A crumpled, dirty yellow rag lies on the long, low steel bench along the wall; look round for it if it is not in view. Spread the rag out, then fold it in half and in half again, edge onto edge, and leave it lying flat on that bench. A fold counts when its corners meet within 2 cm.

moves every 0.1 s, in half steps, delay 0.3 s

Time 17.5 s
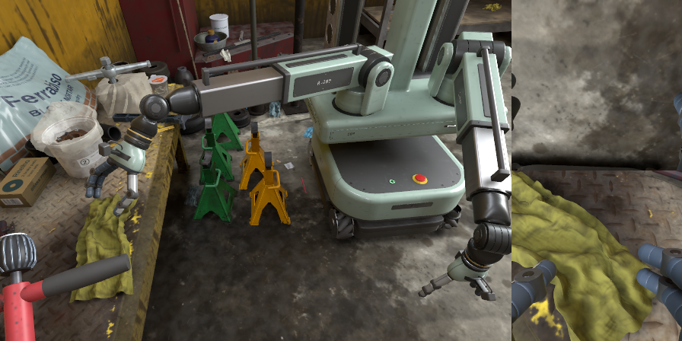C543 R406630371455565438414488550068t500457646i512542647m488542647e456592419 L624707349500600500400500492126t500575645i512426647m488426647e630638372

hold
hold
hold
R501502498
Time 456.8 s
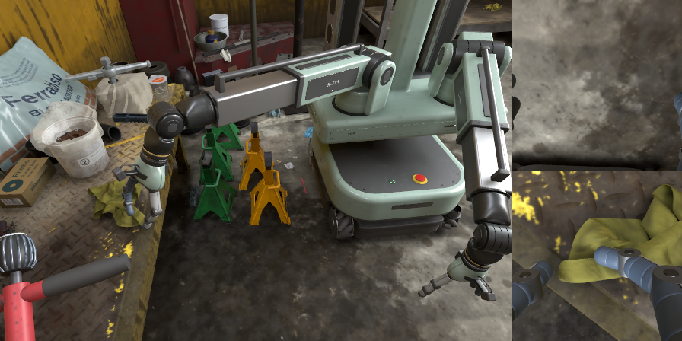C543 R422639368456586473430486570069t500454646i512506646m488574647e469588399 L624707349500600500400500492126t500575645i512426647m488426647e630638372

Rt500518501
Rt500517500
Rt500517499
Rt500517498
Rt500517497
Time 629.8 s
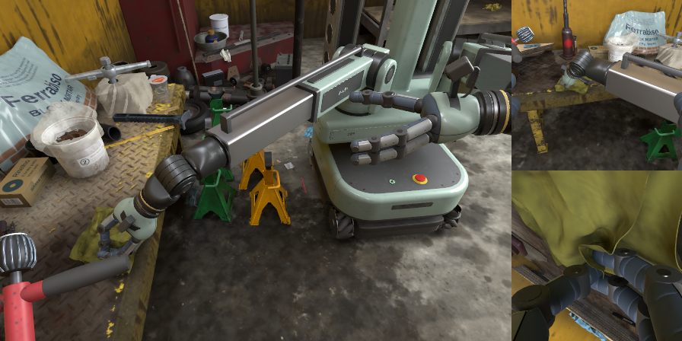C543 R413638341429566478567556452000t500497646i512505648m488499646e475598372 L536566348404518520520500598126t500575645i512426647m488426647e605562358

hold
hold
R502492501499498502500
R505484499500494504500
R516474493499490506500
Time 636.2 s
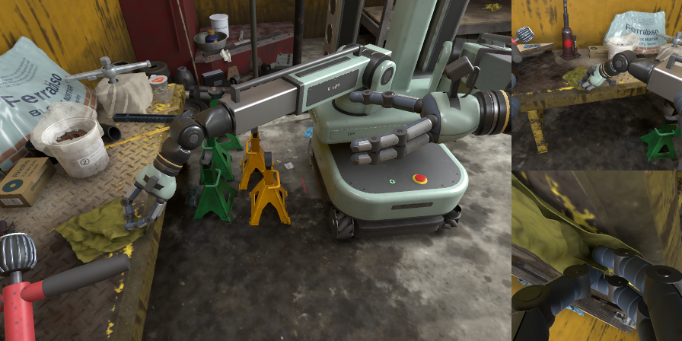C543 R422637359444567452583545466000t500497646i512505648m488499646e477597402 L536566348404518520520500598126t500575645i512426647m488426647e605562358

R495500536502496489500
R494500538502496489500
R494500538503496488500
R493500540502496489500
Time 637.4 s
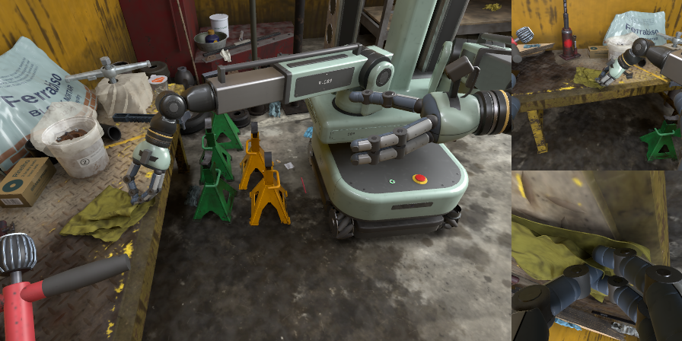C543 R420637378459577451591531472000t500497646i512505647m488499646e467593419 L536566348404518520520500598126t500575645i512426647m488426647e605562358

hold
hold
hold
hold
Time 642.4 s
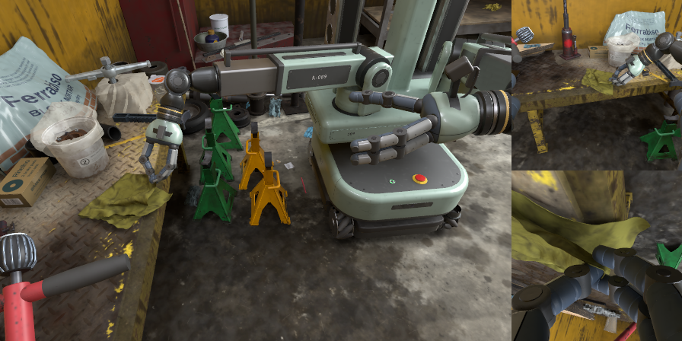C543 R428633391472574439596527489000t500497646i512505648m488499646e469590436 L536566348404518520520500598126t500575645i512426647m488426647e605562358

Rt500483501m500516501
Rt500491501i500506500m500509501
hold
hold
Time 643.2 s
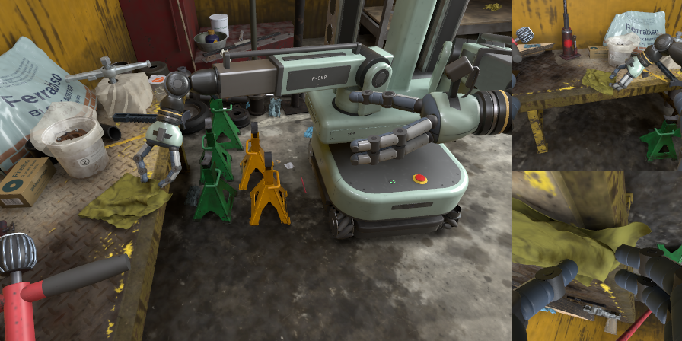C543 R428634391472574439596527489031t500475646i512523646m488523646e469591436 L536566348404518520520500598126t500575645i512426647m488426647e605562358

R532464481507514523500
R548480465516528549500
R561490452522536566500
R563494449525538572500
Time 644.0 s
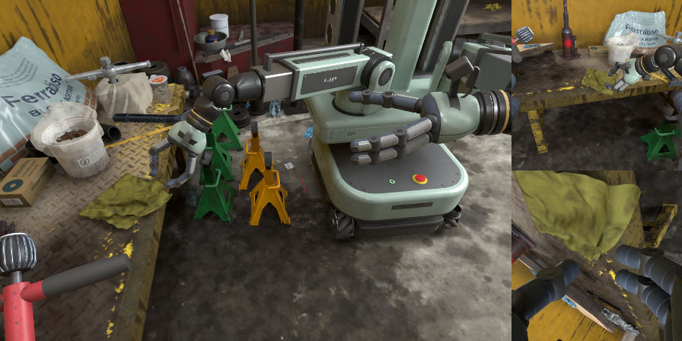C543 R438626384436565459576560476030t500476646i512523646m488523646e495589424 L536566348404518520520500598126t500575645i512426647m488426647e605562358

R512514451550532529500
R512514456547532527500
R509508468535522520500
R506502482
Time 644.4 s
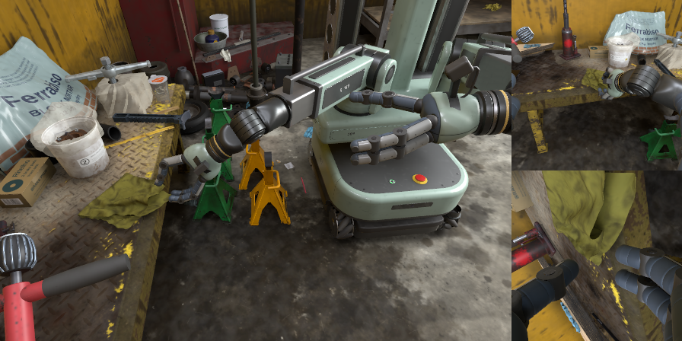C543 R442629376418556488557580483030t500476646i512523646m488523646e508595404 L536566348404518520520500598126t500575645i512426647m488426647e605562358

hold
R501498498502502501500
hold
hold
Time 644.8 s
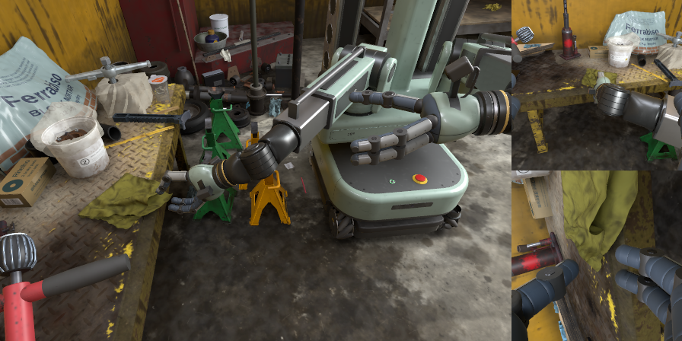C543 R443630371412547507547588492030t500476646i512523646m488523646e511601387 L536566348404518520520500598126t500575645i512426647m488426647e605562358

R489502510496510495500
R477506519493520491500
R467508525491528488500
R466510526490530485500
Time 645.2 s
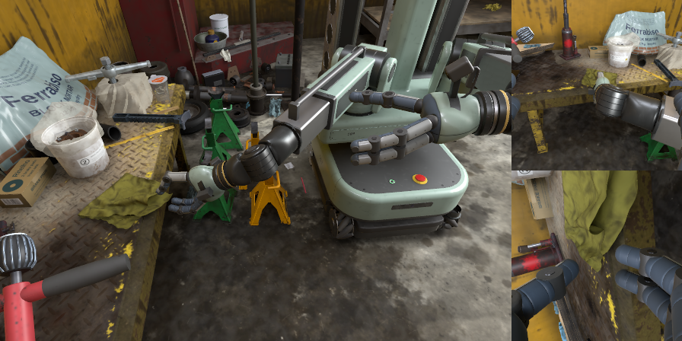C543 R443630371412547508547588492030t500476646i512523646m488523646e511601386 L536566348404518520520500598126t500575645i512426647m488426647e605562358

R466510526490530485500
R466510526492528486500
R470508520493520491500
R474506513
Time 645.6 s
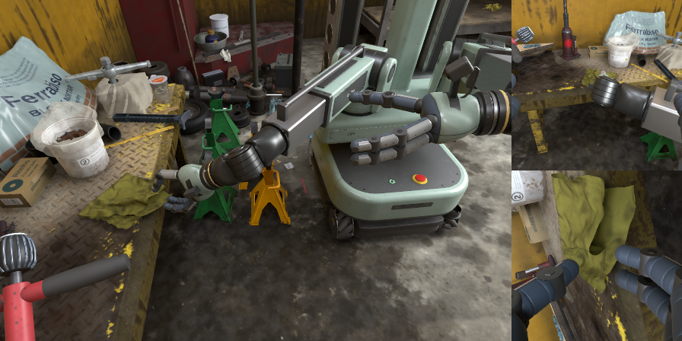C543 R438632375418554519551584480030t500476646i512523646m488523646e505600384 L536566348404518520520500598126t500575645i512426647m488426647e605562358

R479502508
R481502505
R482502503
R482502503
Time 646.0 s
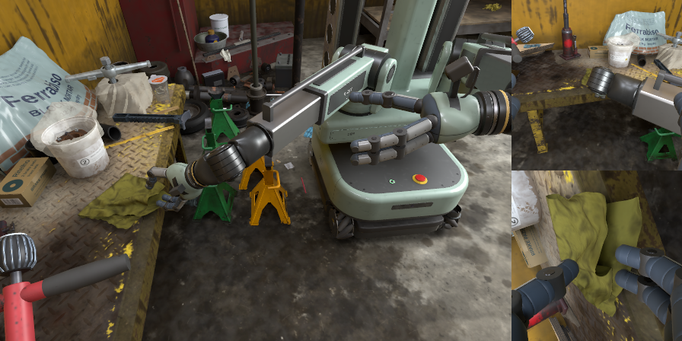C543 R433634379423559525552580472030t500476646i512523646m488523646e497599382 L536566348404518520520500598126t500575645i512426647m488426647e605562358

R479500504
R476498505
R482498503
hold
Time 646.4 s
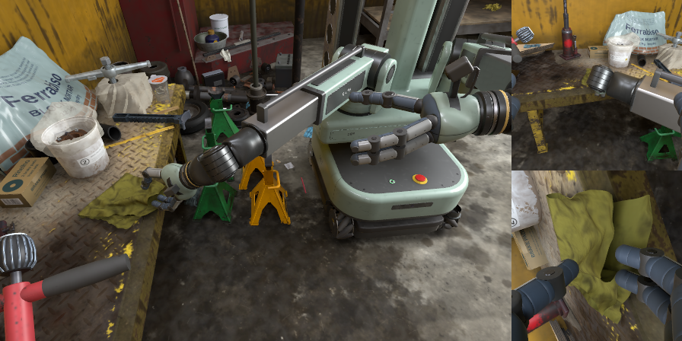C543 R429635379423559525552580471030t500476646i512523646m488523646e494599382 L536566348404518520520500598126t500575645i512426647m488426647e605562358

hold
hold
R494496503
R487496506
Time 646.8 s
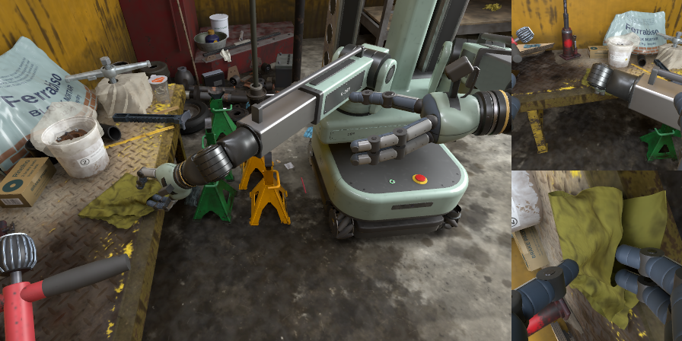C543 R427635380423559525552580471030t500476646i512523646m488523646e491599383 L536566348404518520520500598126t500575645i512426647m488426647e605562358

R482496508
R482498508
hold
R495498501
hold
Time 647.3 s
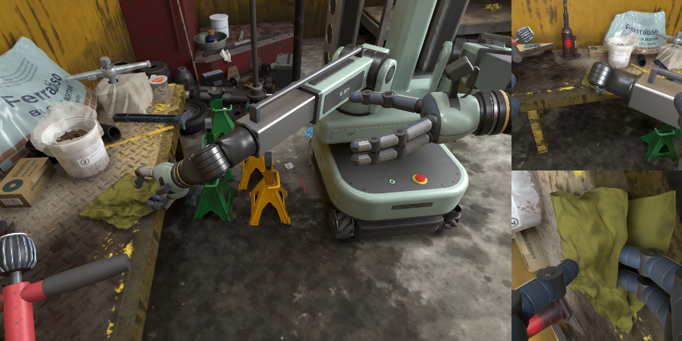C543 R425635380423559525552580471030t500476646i512523646m488523646e489599383 L536566348404518520520500598126t500575645i512426647m488426647e605562358

R500496500
hold
hold
R495496501
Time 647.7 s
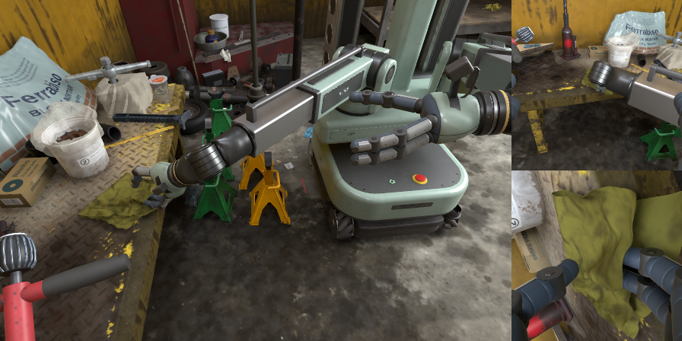C543 R423635381423559525552580472030t500476646i512523646m488523646e488599384 L536566348404518520520500598126t500575645i512426647m488426647e605562358

R489496503
R489496503
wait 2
R500498500
hold
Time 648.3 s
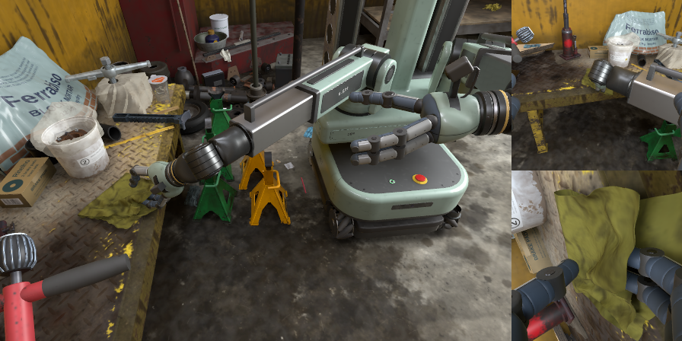C543 R422635381423559525552580472030t500476646i512523646m488523646e486599384 L536566348404518520520500598126t500575645i512426647m488426647e605562358

hold
Rt500505500i500496500m500495500
hold
Rt500505500i500496500
Rt500505500i500496500m500495500
Rt500505500i500496500m500495500
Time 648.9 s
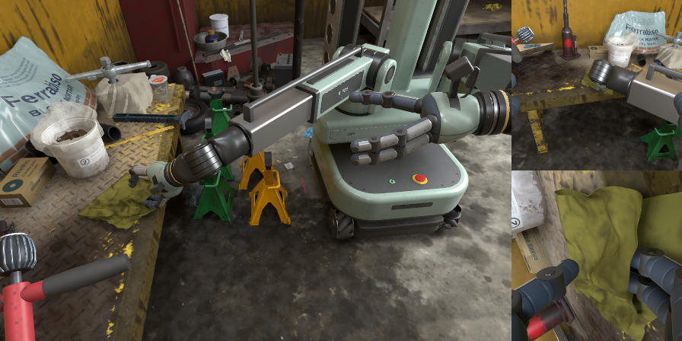C543 R421635381423559525552580472029t500477646i512523646m488523646e486599384 L536566348404518520520500598126t500575645i512426647m488426647e605562358

Rt500505500i500496500
Rt500505500i500496500m500495500
Rt500505500i500496500m500495500
Rt500505500i500496500m500495500
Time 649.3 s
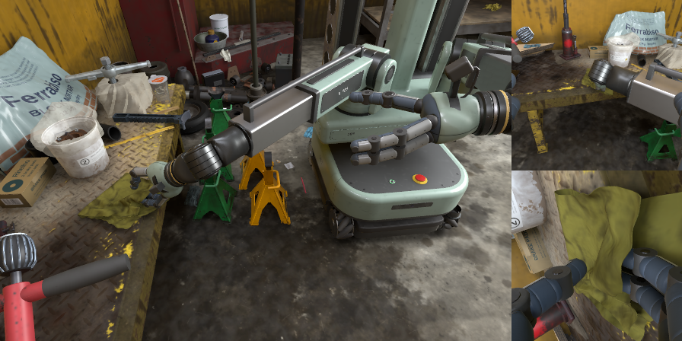C543 R421635381423559525552580472016t500484646i512518646m488516647e486599384 L536566348404518520520500598126t500575645i512426647m488426647e605562358

Rt500505500i500496500m500495500
Rt500505500i500496500m500495500
Rt500505500i500496500m500495500
Rt500505500i500495500m500495500
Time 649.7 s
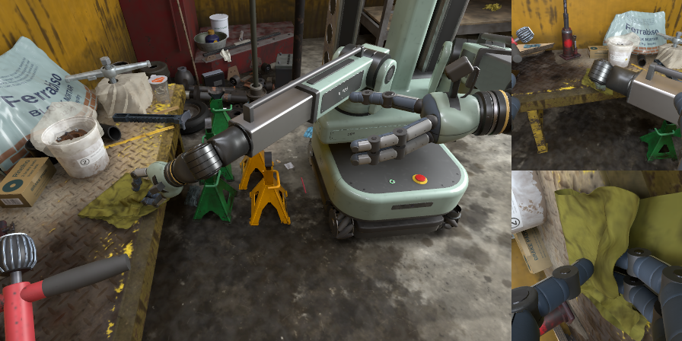C543 R421635381423559525552580472006t500490646i512513646m488511647e486599384 L536566348404518520520500598126t500575645i512426647m488426647e605562358

Rt500505500i500495500m500495500
Ri500495500m500493499
Rt500502499i500494500
Ri500493499
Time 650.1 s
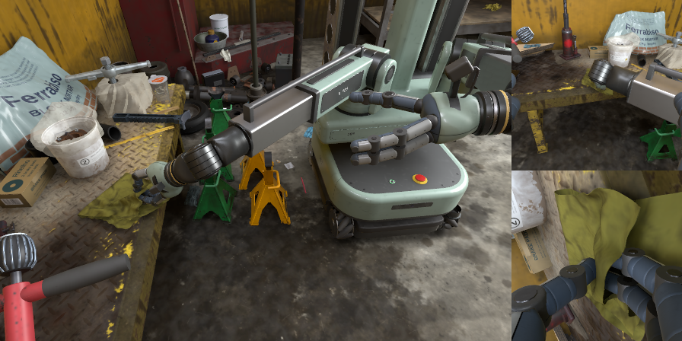C543 R421635381423559525552580472000t500494646i512509647m488507647e486599384 L536566348404518520520500598126t500575645i512426647m488426647e605562358

Ri500492499m500496498
Rt500510496i500494497m500493497
Rt500515493i500492495m500490495
Rt500519491i500489494m500487494
hold
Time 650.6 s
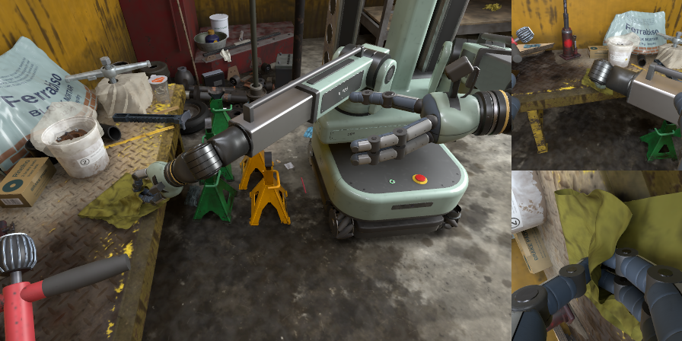C543 R421635381423559525552580471000t500492647i512505648m488505648e486599384 L536566348404518520520500598126t500575645i512426647m488426647e605562358

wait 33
R495486501
R486472504503498502500
R474452508505496503500
R466440510507494504500
R461430512508490507500
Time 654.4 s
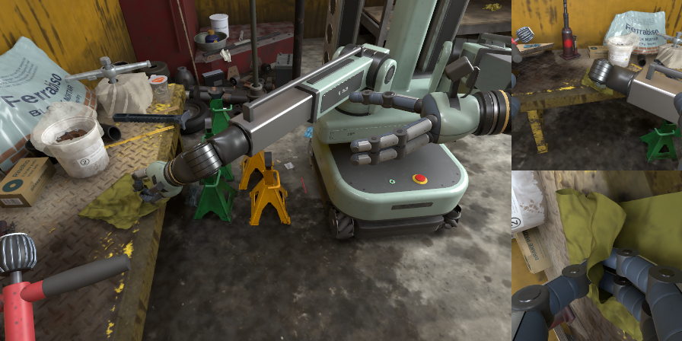C543 R421634381423559525552580472000t500495647i512506648m488504648e486599384 L536566348404518520520500598126t500575645i512426647m488426647e605562358

R459428511508488510500
R459428511509488512500
R457426510510486515500
R453430505510484515500
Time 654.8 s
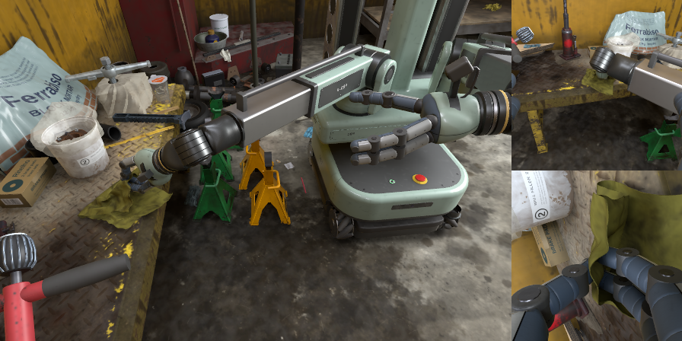C543 R415625383421556524551583477000t500495647i512506648m488504648e482593385 L536566348404518520520500598126t500575645i512426647m488426647e605562358

R450432499507482516500
R445438491508480514500
R441448486508478514500
R439462478506476513500i500488494
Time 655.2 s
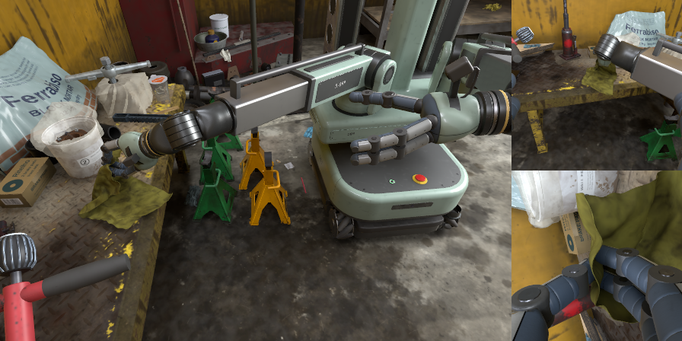C543 R407613384415548520546587485000t500495647i512506648m488504648e479587388 L536566348404518520520500598126t500575645i512426647m488426647e605562358

R437476473504474514500
R441486470502476513500
R449492468500478512500
R457494470499482509500
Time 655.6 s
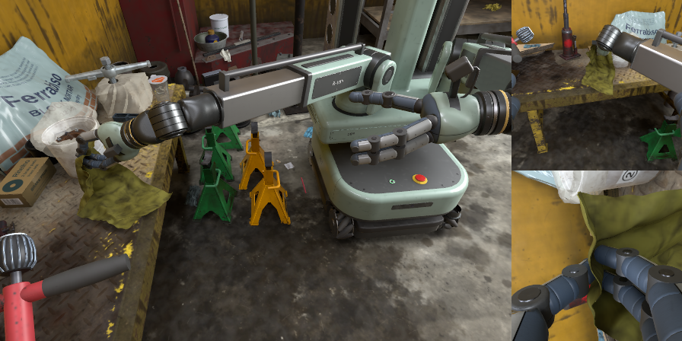C543 R397605381410541511541591495000t500495647i512506648m488504648e473583390 L536566348404518520520500598126t500575645i512426647m488426647e605562358

R466496475500486507500
R478496482500490504500
hold
hold
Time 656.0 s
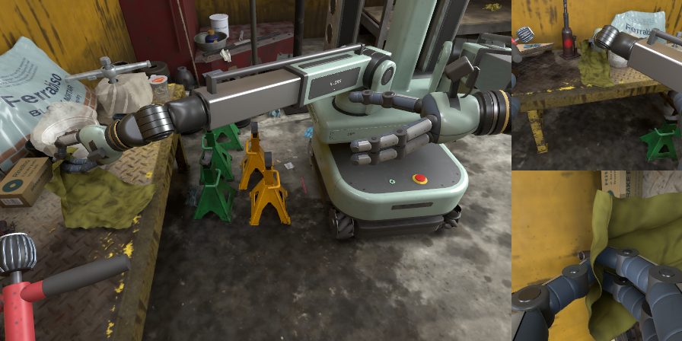C543 R388604376407536500536593500000t500495647i512506647m488504647e466585391 L536566348404518520520500598126t500575645i512426647m488426647e605562358

hold
hold
hold
hold
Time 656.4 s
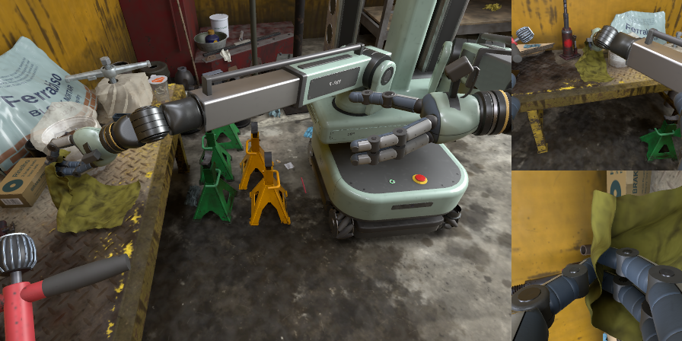C543 R386604374406535497535594501000t500495647i512506647m488504647e464585391 L536566348404518520520500598126t500575645i512426647m488426647e605562358

hold
hold
hold
hold
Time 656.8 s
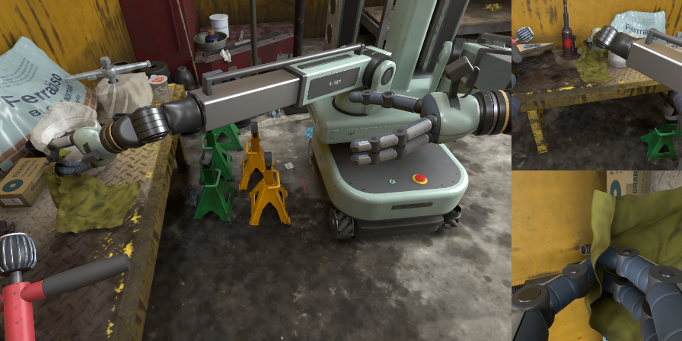C543 R386604374406535497535594501000t500495647i512506647m488504647e464585391 L536566348404518520520500598126t500575645i512426647m488426647e605562358

hold
hold
hold
hold
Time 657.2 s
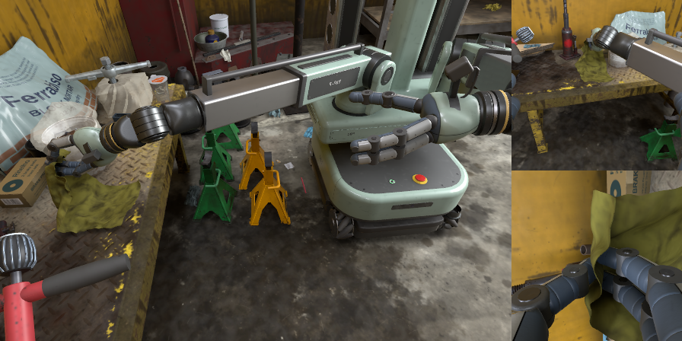C543 R386604374406535497535594501000t500495647i512506647m488504647e464585391 L536566348404518520520500598126t500575645i512426647m488426647e605562358

hold
hold
hold
R511498504
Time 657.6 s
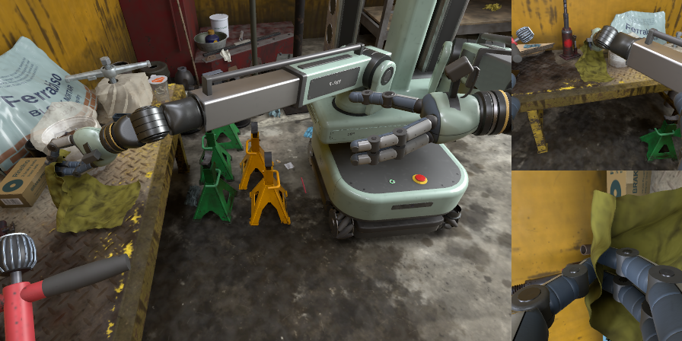C543 R386604374406535497535594501000t500495647i512506647m488504647e464585391 L536566348404518520520500598126t500575645i512426647m488426647e605562358

R524498510501502498500
R543498518500502496500
R558498524501502494500
R566502529501504491500
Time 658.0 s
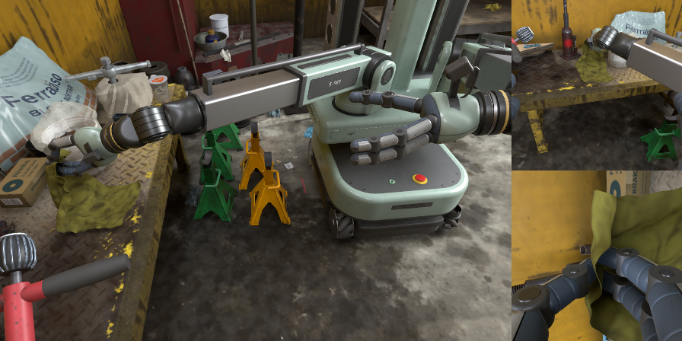C543 R387604374406535497535594501000t500495647i512506647m488504647e464585391 L536566348404518520520500598126t500575645i512426647m488426647e605562358

R567508532499504490500
R558522532501504487500
R547534527500504484500
R528544519500502484500
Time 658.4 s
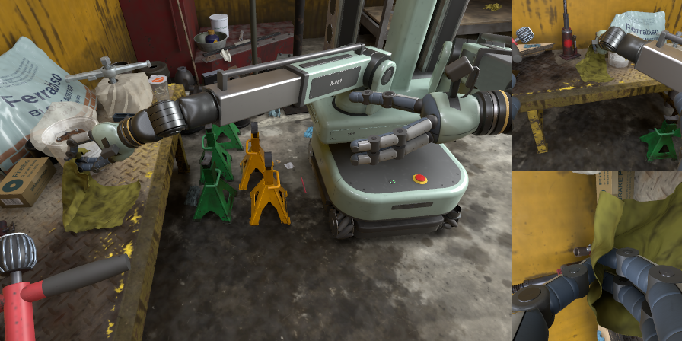C543 R396605378408538499538592500000t500495647i512506647m488504647e471585394 L536566348404518520520500598126t500575645i512426647m488426647e605562358

R514548513499502486500
R502546508500500488500
R500542504501500491500
R501526503
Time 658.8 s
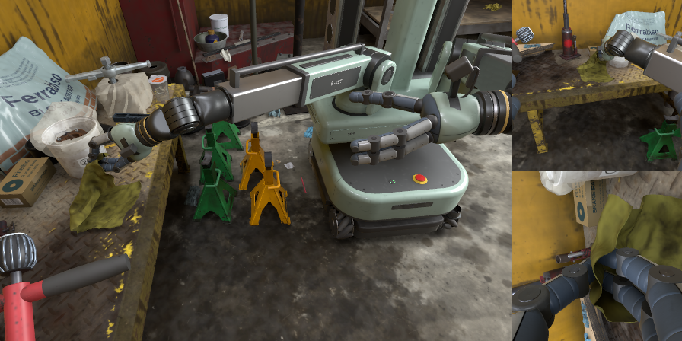C543 R403611383411546500546589500000t500495647i512506647m488504647e477585397 L536566348404518520520500598126t500575645i512426647m488426647e605562358

R502512501
hold
hold
hold
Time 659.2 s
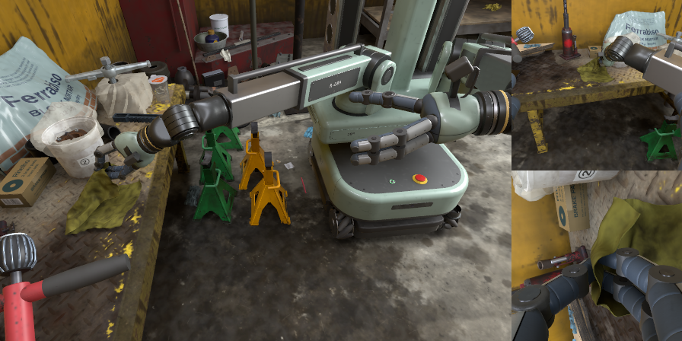C543 R403618383413550500550587500000t500495647i512506647m488504647e476589398 L536566348404518520520500598126t500575645i512426647m488426647e605562358

hold
hold
hold
hold
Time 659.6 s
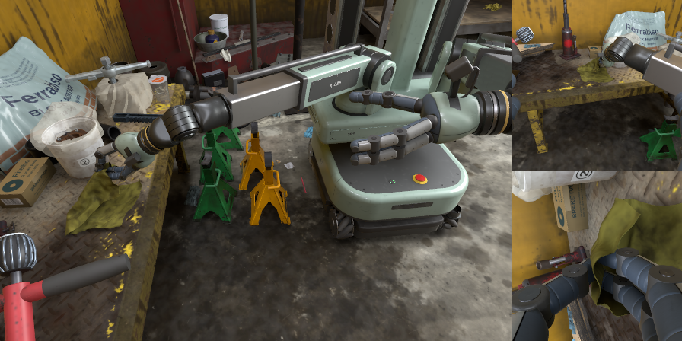C543 R403618383413550500550587500000t500495647i512506647m488504647e476590398 L536566348404518520520500598126t500575645i512426647m488426647e605562358

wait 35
R503504499499500497500
R503514499500500496500
R505526499500500493500
R509534501501500491500
R512538500500500488500
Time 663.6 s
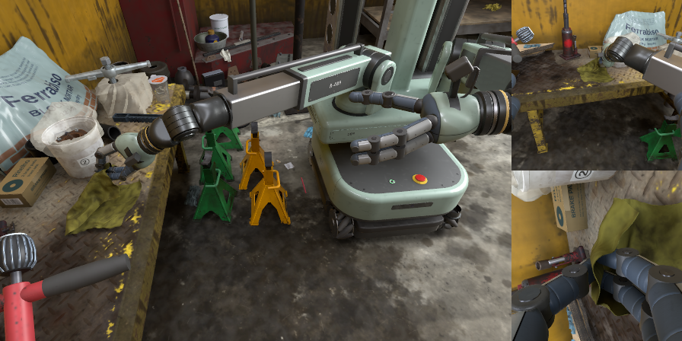C543 R404618383414551500551586500000t500495646i512506647m488504647e476590398 L536566348404518520520500598126t500575645i512426647m488426647e605562358

R513536501500500488500
R513530501499500490500
R513524501501500491500
R509516501
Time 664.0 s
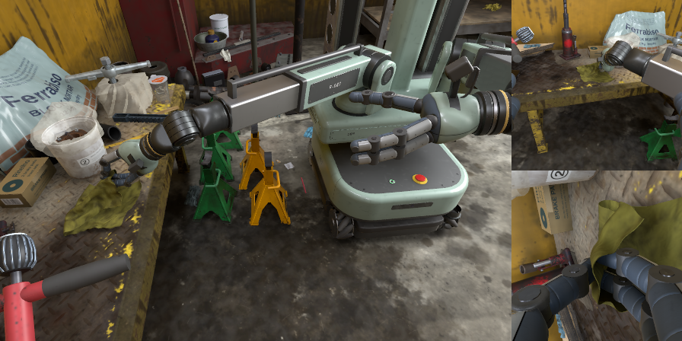C543 R405625383417555500555583500000t500495646i512506647m488504647e476592398 L536566348404518520520500598126t500575645i512426647m488426647e605562358

hold
hold
hold
hold
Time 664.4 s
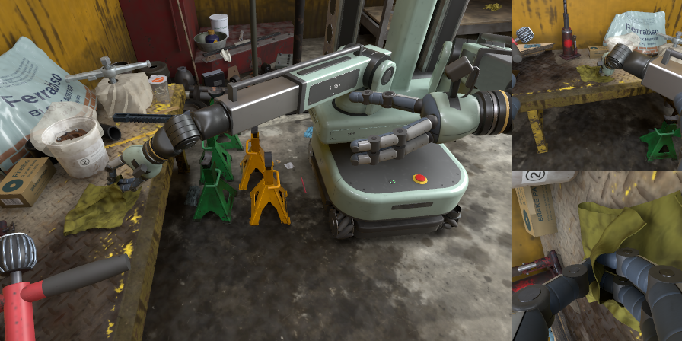C543 R407629383419559500559581500000t500495646i512506647m488504647e476594398 L536566348404518520520500598126t500575645i512426647m488426647e605562358

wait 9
R504502500
R509508501499500497500
R514516499
R516520500499500495500
R519524499500500493500
R518522501501500491500
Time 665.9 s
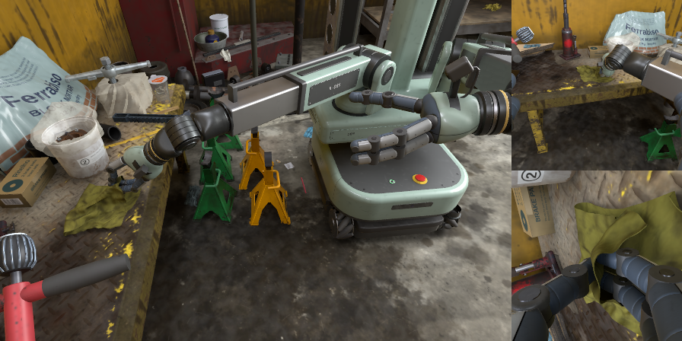C543 R407630383420559500559580500000t500495646i512506647m488504647e476595398 L536566348404518520520500598126t500575645i512426647m488426647e605562358

R518520501
R513516501501500494500
R509510501
R504504500499500497500
